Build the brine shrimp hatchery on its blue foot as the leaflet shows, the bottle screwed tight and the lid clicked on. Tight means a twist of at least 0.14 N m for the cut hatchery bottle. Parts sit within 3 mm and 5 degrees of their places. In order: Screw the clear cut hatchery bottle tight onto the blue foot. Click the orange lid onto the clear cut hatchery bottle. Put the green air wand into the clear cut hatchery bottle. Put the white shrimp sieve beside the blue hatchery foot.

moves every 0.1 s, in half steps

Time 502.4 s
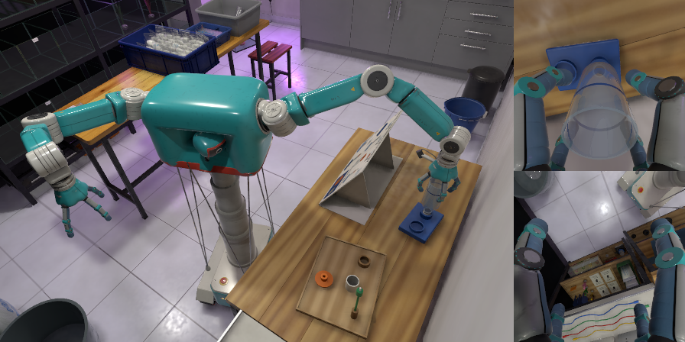C544 R357679399500600500596500471126t500427623i572500623m500572623r428500623e318644457 L629726441500600500501500600076t500545623i545500623m500455623r455500623e576638476

L500498500500390500500e498496493
L499498502500432500500
hold
hold
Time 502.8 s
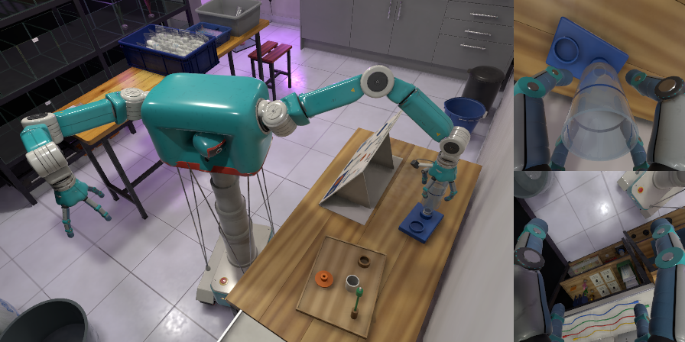C544 R357679399500600500596500471126t500427623i572500623m500572623r428500623e318644457 L629726441500600500450500587076t500545623i545500623m500455623r455500623e575638475

hold
L502496501
hold
Lt500492500i491500501m500508501r508500500
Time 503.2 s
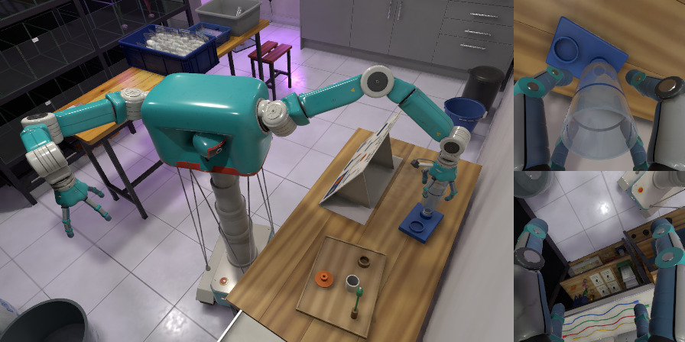C544 R357679399500600500596500471126t500427623i572500623m500572623r428500623e318644457 L629726441500600500451500587075t500544623i545500623m500456623r455500623e575638475

Lt500488500i488500501m500512501r512500500
L500498500500502500500t500488500i488500500m500512500r512500500e498496493
L500498500500504500500t500494500i494500500m500506500r506500500e498496490
L499498502500528500500t500492498i489500497m500511497r511500497e498498496
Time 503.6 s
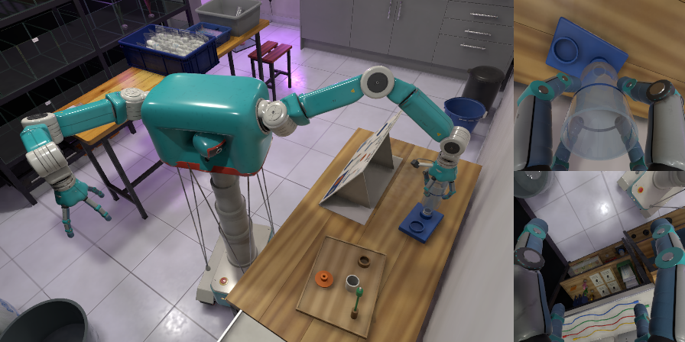C544 R357679399500600500596500471126t500427623i572500623m500572623r428500623e318644457 L629726441500600500454500589055t500534624i534500624m500465624r465500624e575637474

L499496502499568502500t500483494i477500491m500524491r524500491
L500496500499594502500t500475489i466500483m500535483r535500483
L500496500500604500500m500535483r535500483
L500494500498606499500e504508517
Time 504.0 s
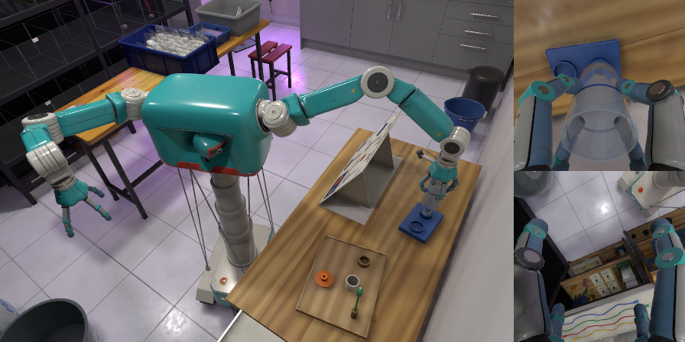C544 R357679399500600500596500471126t500427623i572500623m500572623r428500623e318644457 L629726441500600500522500598052t500532623i532500622m500467623r467500623e575638475

L500494500498604499500
L500494500500604500500
L499494502500604500500e502508513
L497494500500606500500
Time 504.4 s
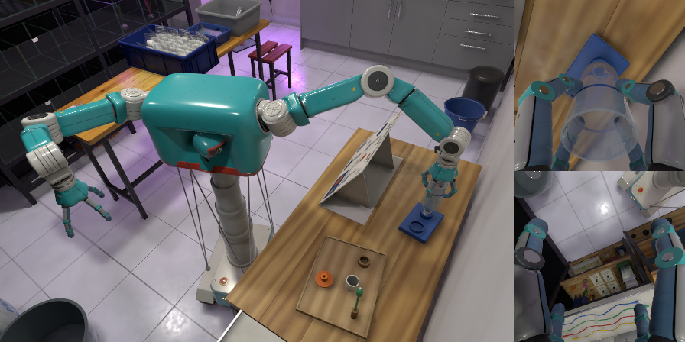C544 R357679399500600500596500472126t500427623i572500623m500572623r428500623e318644457 L629726441500600500584500554051t500532623i532500622m500467623r467500623e576640478

L497494500500604500500e503512515
L499494502500604500500
L499494502499606502500
L499494502500606500500
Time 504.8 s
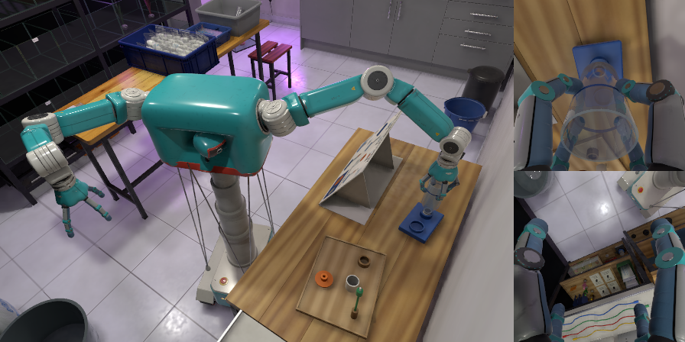C544 R357679399500600500596500472126t500427623i572500623m500572623r428500623e318644457 L629727441500600500598500478051t500532623i532500622m500467623r467500623e576642480

L497494500500604500500e503514515
L497494500500604500500
L499494502499604502500
L499494502499582502500
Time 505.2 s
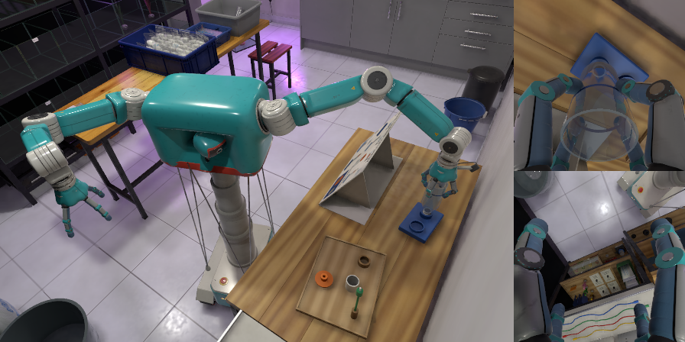C544 R357679399500600500596500471126t500427623i572500623m500572623r428500623e318644457 L629727441500600500555500417051t500532623i532500622m500467623r467500623e577645483

L500494500500540500500
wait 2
Lt500482493i474500490m499527489r527500489
L497494500t500494498i491500498m500510498r510500498
L497494500500498500500t500501500i501500500m500499500r499500500
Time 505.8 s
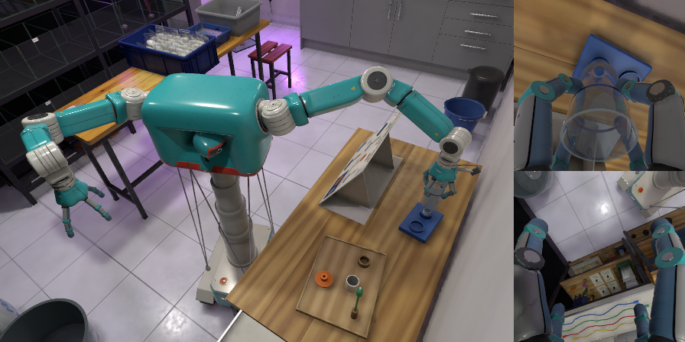C544 R357679399500600500596500471126t500427623i572500623m500572623r428500623e318644457 L629727441500600500547500412052t500532623i532500623m500467623r467500623e577645483

L498494499500494500500t500502500i502500500m500498500r498500500
L498494499500484500500t500503500i502500500m500497500r497500500
L499496502500470500500t500504500i503500500m500497500r496500500e500500503
L499496502500434500500t500510500i510500500m500490500r491500500
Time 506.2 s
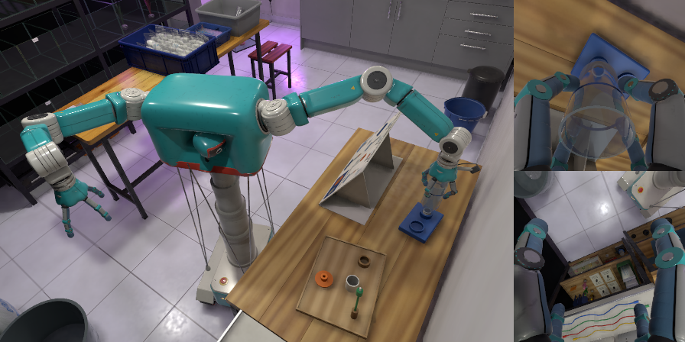C544 R357679399500600500596500472126t500427623i572500623m500572623r428500623e318644457 L629726441500600500557500418059t500536623i536500623m500463623r464500623e577645483

L500496503500402500500i511500500m500491500
L502498501500388500500i508500500m500494500e496488489
L500498500500384500500i503500500r497500500
L500496503500382500500
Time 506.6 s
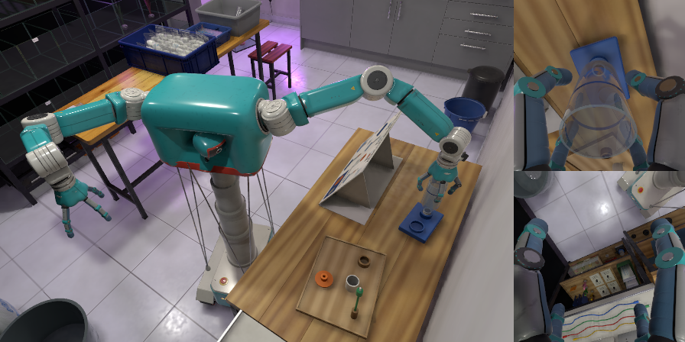C544 R357679399500600500596500471126t500427623i572500623m500572623r428500623e318644457 L629726441500600500599500484075t500544623i546500623m500455623r456500623e577642480

L500496503500382500500i499500500e498490490
L500498500500384500500
L500498500500384500500
L500498503500384500500
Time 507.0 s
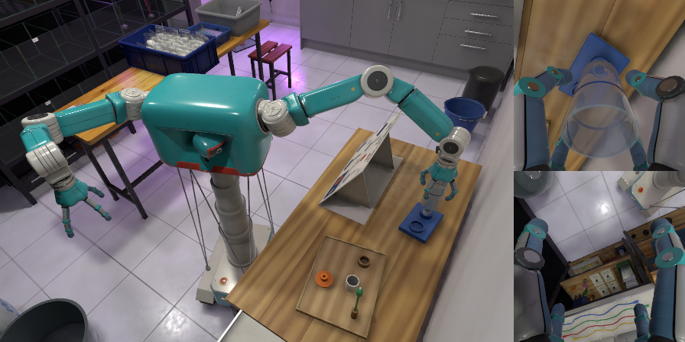C544 R357679399500600500596500471126t500427623i572500623m500572623r428500623e318644457 L629726441500600500575500566075t500544623i545500623m500455623r456500623e576640477

L499496502500384500500e499494492
L499496502499384502500
L502498501499384502500
L502498501502384501500
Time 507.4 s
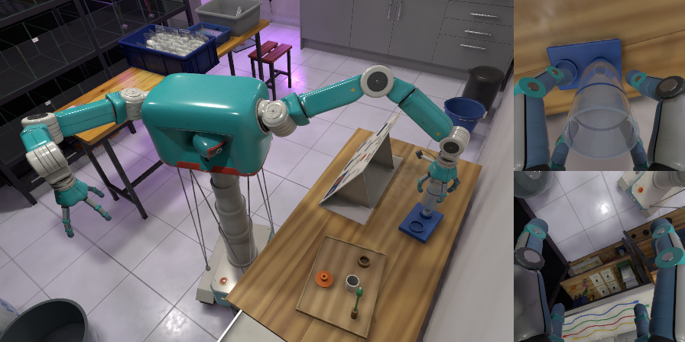C544 R357679399500600500596500471126t500427623i572500623m500572623r428500623e318644457 L629726441500600500499500600075t500544623i545500623m500455623r456500623e575638475

L500498500500390500500
L499496502500430500500e498496499
L500496503
hold
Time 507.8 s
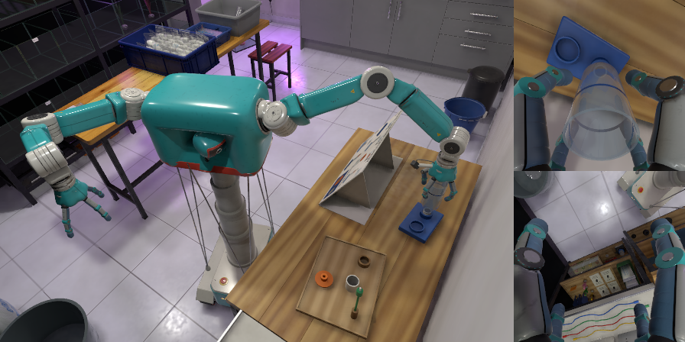C544 R357679399500600500596500471126t500427623i572500623m500572623r428500623e318644457 L629726441500600500448500586075t500544623i545500623m500455623r456500623e575637473

hold
L500498500500500500500
hold
Lt500492500i492500500m500508500r508500500
